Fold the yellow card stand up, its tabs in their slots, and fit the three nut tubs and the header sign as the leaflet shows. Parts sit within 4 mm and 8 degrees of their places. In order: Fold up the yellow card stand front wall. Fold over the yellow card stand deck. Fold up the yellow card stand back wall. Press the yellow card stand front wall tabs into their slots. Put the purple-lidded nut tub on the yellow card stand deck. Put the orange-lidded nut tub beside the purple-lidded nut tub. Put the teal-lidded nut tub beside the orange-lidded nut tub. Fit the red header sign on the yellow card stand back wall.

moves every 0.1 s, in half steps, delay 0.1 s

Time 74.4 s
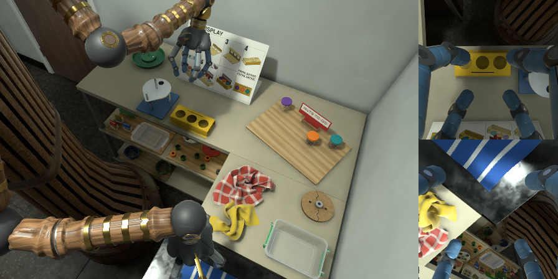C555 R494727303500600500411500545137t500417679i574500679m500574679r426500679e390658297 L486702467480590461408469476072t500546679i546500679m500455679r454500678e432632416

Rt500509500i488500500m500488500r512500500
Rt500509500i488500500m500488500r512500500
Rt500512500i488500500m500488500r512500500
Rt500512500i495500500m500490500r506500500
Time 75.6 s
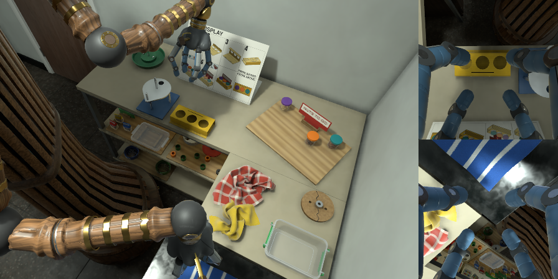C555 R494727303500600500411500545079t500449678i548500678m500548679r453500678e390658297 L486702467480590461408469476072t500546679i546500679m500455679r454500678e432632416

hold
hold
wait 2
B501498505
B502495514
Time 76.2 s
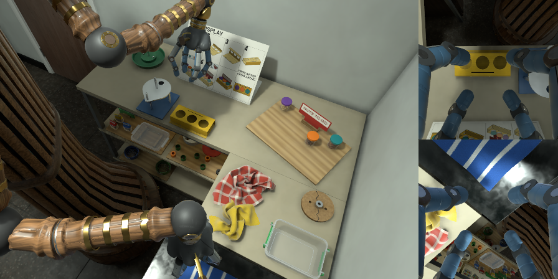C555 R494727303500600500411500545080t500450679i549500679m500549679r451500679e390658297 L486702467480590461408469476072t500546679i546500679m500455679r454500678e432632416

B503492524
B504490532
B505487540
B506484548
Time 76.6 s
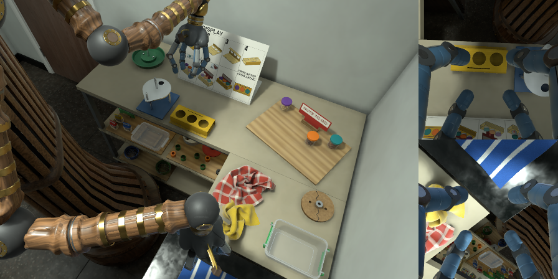C555 R503727310500600500408500539080t500450679i549500679m500549679r451500679e400658297 L484702473483590460410469469072t500546679i546500679m500455679r454500678e434632418

B506482555
B507480561
B508478566
B509476571
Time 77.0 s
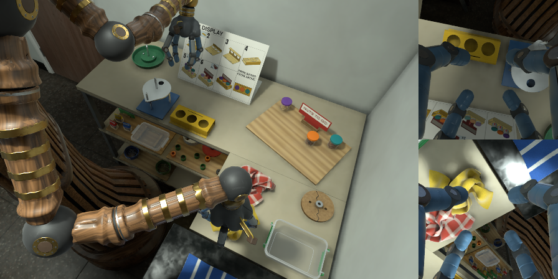C555 R524727328500600500403500523080t500450679i549500679m500549679r451500679e424658298 L477702486490590457416469455072t500546679i546500679m500455679r454500678e437632424

B510476575
B511475578
B510474579
B510474580
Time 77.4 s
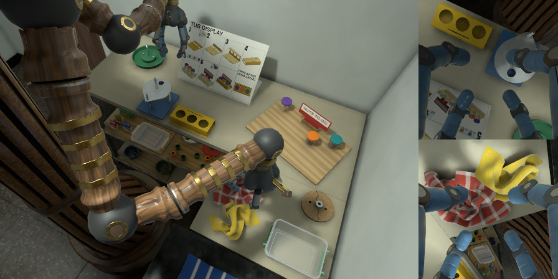C555 R549727363500600500400500498080t500450679i549500679m500549679r451500679e464658310 L464702503501590456431469435072t500546679i546500679m500455679r454500678e441632434

B510474580
B510475578
B510476575
B509476572
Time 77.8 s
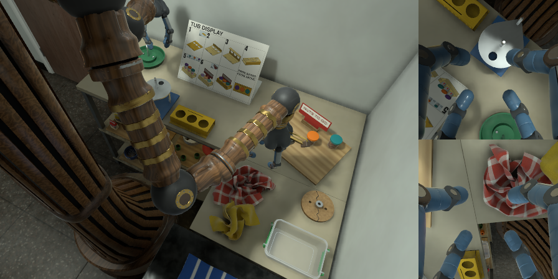C555 R564727400500600500404500473080t500450679i549500679m500549679r451500679e494658328 L447702516512590458449469420072t500546679i546500679m500455679r454500678e442632443

B508478568
B508480562
B507482556
B506483549
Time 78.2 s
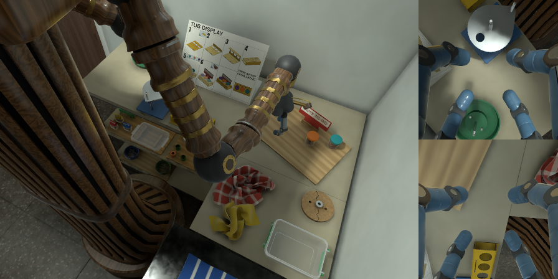C555 R568727430500600500410500456080t500450679i549500679m500549679r451500679e510658344 L432702523519590460464469412072t500546679i546500679m500455679r454500678e441632449

B505486542
B504489534
B503492525
B502495516
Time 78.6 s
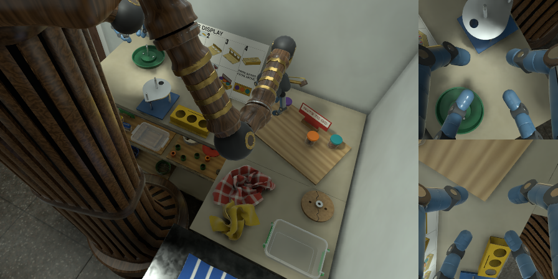C555 R568727454500600499417500444080t500450679i549500679m500549679r451500679e523658361 L421702526524590464477469408072t500546679i546500679m500455679r454500678e439632455

B501498507
hold
hold
R497502499 L499502498
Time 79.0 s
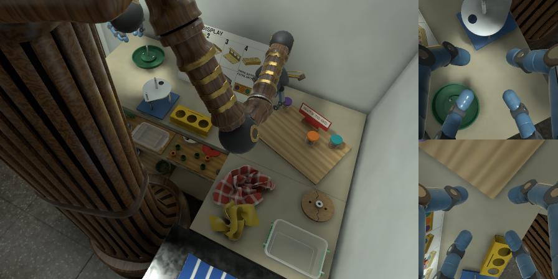C555 R568727457500600500418500442080t500450679i549500679m500549679r451500679e524658362 L419702526525590464479469407072t500546679i546500679m500455679r454500678e439632455

R499514498e503514505 L499514498e501512502
R499530498e503532505 L497530499e501530502
R497542499e503542505 L497542499e499542503
R497546499e502542504 L497548499e498544501
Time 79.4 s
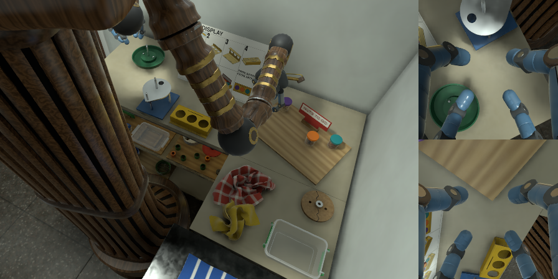C555 R568732457500600500418500442080t500450679i549500679m500549679r451500679e524664362 L419707526525590464479469407072t500546679i546500679m500455679r454500678e439638455

R497544499e502542504 L496546497e498542501
R496536497e502540504 L496538497e501540502
R496522497e505536504 L496524497e504532503
hold
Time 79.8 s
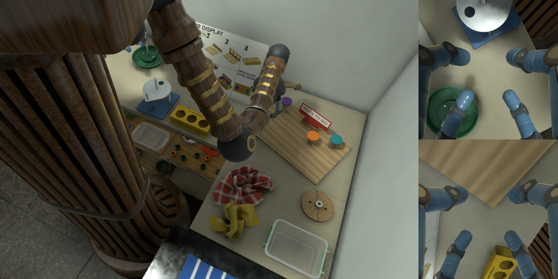C555 R568741457500600500418500442080t500450679i549500679m500549679r451500679e524671362 L419716526525590464479469407072t500546679i546500679m500455679r454500678e439645455

hold
hold
hold
hold
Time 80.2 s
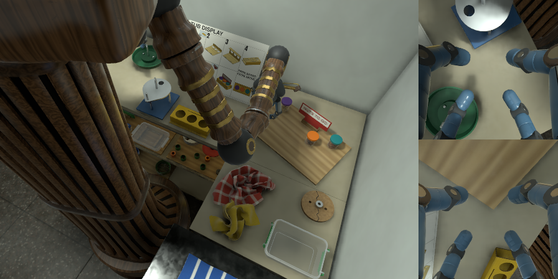C555 R568742457500600500418500442080t500450679i549500679m500549679r451500679e524673362 L419717526525590464479469407072t500546679i546500679m500455679r454500678e439647455

R500482500e524486498
R505466504500504500500t500504500i498500500m500497500r503500500e544474497
R523458517500514500500t500506500i495500500m500495500r505500500e542482518
R541458532500524500500
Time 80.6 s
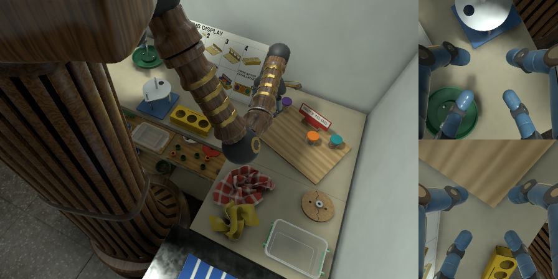C555 R569737458500600499417500445076t500452679i548500679m500548679r452500679e531670363 L419717526525590464479469407072t500546679i546500679m500455679r454500678e439647455

R549470544500528500500t500504499i495500499m500495499r505500499
R554486548500530500500t500512496i484500495m500484495r516500495
R556494549502532499500t500500499i499500500m500499500r500501500
R558496548501534497500t500497501r496500501
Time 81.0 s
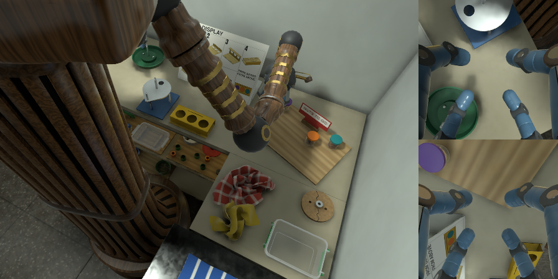C555 R580732467499600499408499462061t500460678i540500677m500540677r460500677e537669372 L419717526525590464479469407072t500546679i546500679m500455679r454500678e439647455

R559500545501534497500t500494502
R557504546501532497500r497500501e528486564
R556512544503532496500
R550522541503528496500
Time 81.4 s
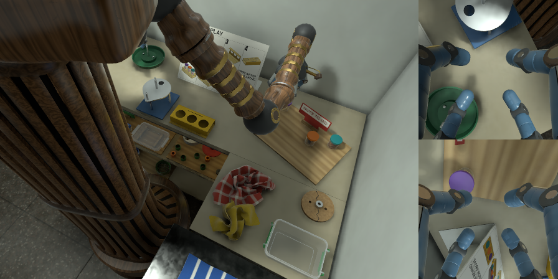C555 R595733479499600499401498489067t500457679i543500678m500543678r456500678e546665389 L419717526525590464479469407072t500546679i546500679m500455679r454500678e439647455

R533528527501518497500
R516530512501510497500
R504518500
hold
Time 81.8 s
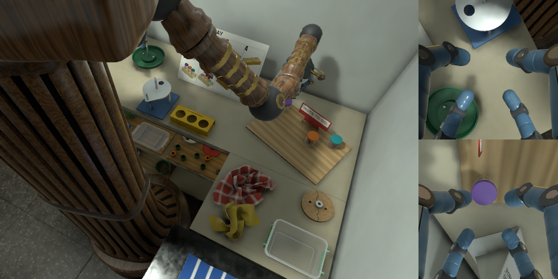C555 R602739484499600499400499502067t500457679i543500678m500543679r456500679e548664395 L419717527525590464479469407072t500546679i546500679m500455679r454500678e439647455

hold
hold
hold
hold
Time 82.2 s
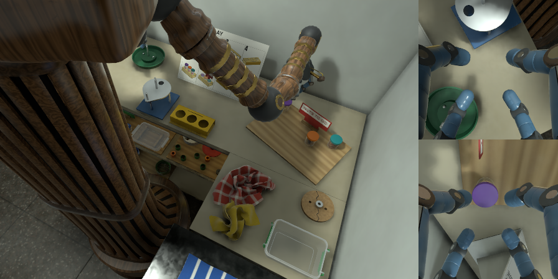C555 R602739484500600499400500502067t500457679i543500678m500543679r456500679e548664395 L419717526525590464479469407072t500546679i546500679m500455679r454500678e439647455

R498498501
hold
R497496499
hold
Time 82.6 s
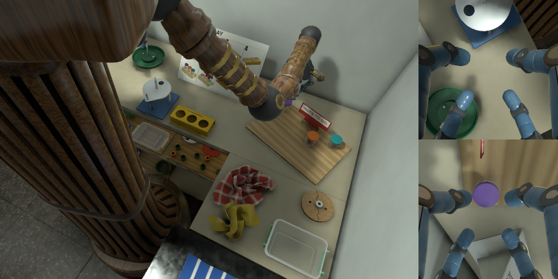C555 R602739484500600499400500502067t500457679i543500678m500543679r456500679e548664395 L419717526525590464479469407072t500546679i546500679m500455679r454500678e439647455

hold
hold
R499516498
R500534500e494506515
R500548500e492510518
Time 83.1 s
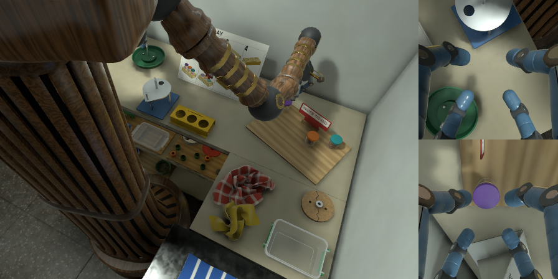C555 R602743485500600499400500502067t500457679i543500678m500543679r456500679e547665396 L419717526525590464479469407072t500546679i546500679m500455679r454500678e439647455

R502552499e493506517
R502548499e495502516
R499540498e495502516
R498536496
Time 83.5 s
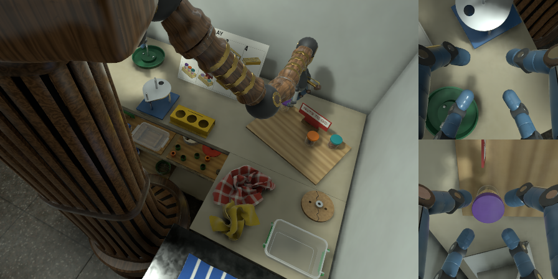C555 R603755485499600499400499502067t500457679i543500678m500543679r456500679e546666399 L419717526525590464479469407072t500546679i546500679m500455679r454500678e439647455

R496530497
R497516499
R497502499
hold
